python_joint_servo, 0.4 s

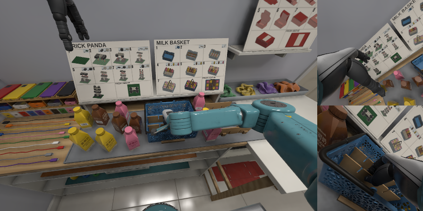R joints 78 36 -90 124 25 -91 93, 483 -111 60, 10 0 -99, 99 -8 10, 0, tips 15 40 123, 21 52 126, 4 53 125. L joints 114 24 -52 86 65 -115 50, 542 148 442, 0 0 -100, -100 0 0, 96, tips 15 12 123, 21 -106 124, 4 -106 125. Torso joints 255. Camera 170 -14 513, 71 -13 -69, -18 -98 0
right.servo_j([1.362, 0.628, -1.568, 2.170, 0.443, -1.596, 1.622])
right.gripper.move(0.000)
right.move_thumb(0.015, 0.040, 0.123)
right.move_index(0.021, 0.052, 0.126)
right.move_middle(0.004, 0.053, 0.125)
left.servo_j([1.985, 0.416, -0.899, 1.508, 1.130, -2.010, 0.866])
left.gripper.move(0.096)
left.move_thumb(0.015, 0.012, 0.123)
left.move_index(0.021, -0.106, 0.124)
left.move_middle(0.004, -0.106, 0.125)
torso.move(0.255)

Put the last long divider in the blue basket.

right.servo_j([1.369, 0.629, -1.567, 2.175, 0.449, -1.600, 1.610])
right.gripper.move(0.002)
right.move_thumb(0.015, 0.037, 0.124)
right.move_index(0.022, 0.055, 0.126)
right.move_middle(0.003, 0.056, 0.125)
